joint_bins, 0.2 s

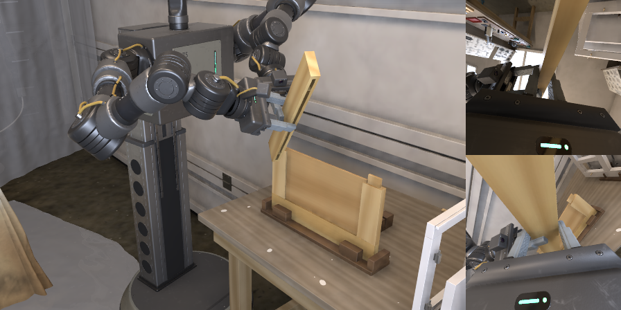R joints 74 46 -37 83 -71 24 108, 636 -227 425, 30 89 -35, 57 -46 -68, 56. L joints 123 -10 -117 89 -29 -27 -27, 621 -204 413, 71 -57 -41, 63 78 0, 19. Torso joints 730. Camera 1178 -1018 731, -61 69 -39, 75 66 -2

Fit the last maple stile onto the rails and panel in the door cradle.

128 128 128 127 128 128 127 194 128 128 128 128 128 128 128 0 128
